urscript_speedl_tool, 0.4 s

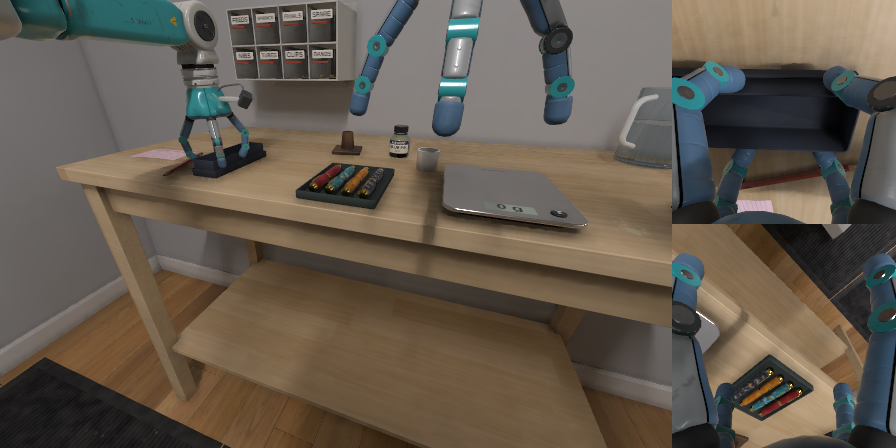R 89 21 239, 0 100 0, -94 0 34, 126, tips 0 -73 123, 72 0 123, 0 72 123, -72 0 123. L -237 145 571, 2 100 5, 42 4 -91, 74, tips 0 44 123, 44 0 123, 0 -43 123, -43 0 123. Head 20 28. Camera 175, 0 47 88, 100 0 0

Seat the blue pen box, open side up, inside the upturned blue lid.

speedl(in_tool([0.000, 0.000, 0.000, 0.00, 0.00, 0.00]), a=5) # right
rq_move(0) # right
set_thumb([0.000, 0.000, 0.000]) # right
set_index([0.000, 0.000, 0.000]) # right
set_middle([0.000, 0.000, 0.000]) # right
set_ring([0.000, 0.000, 0.000]) # right
speedl(in_tool([0.000, -0.002, -0.051, 0.00, 0.00, 0.00]), a=5) # left
rq_move(81) # left
set_thumb([0.000, 0.012, 0.000]) # left
set_index([0.014, 0.000, 0.000]) # left
set_middle([0.000, -0.013, 0.000]) # left
set_ring([-0.017, 0.000, 0.000]) # left
set_head([0.00, 0.00])
